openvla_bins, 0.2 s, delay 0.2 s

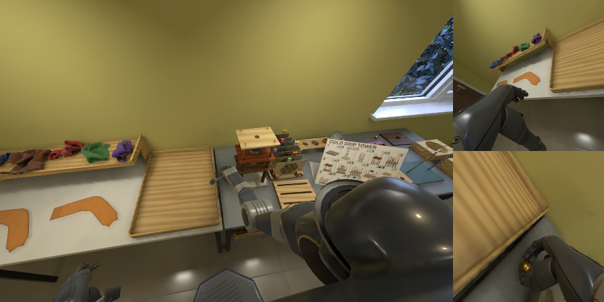R -6 183 997, 14 65 75, -38 -66 64, 28, tips 15 25 124, 23 69 125, 7 69 125, -10 40 66, -22 39 60. L -383 403 456, -9 62 78, 67 62 -42, 96, tips 15 12 123, 21 -106 124, 4 -106 125, -13 -107 122, -28 -104 102. Base. Head -26 46. Camera 862, 0 -70 -72

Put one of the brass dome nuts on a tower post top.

128 128 128 128 128 128 50 128 126 128 128 125 128 127 128 128 128 128 128 128 128 128 128 128 128 128 128 128 255 128 128 128 128 128 128 128 128 128 128 128 128 128 128 128 128 128 128 128 128
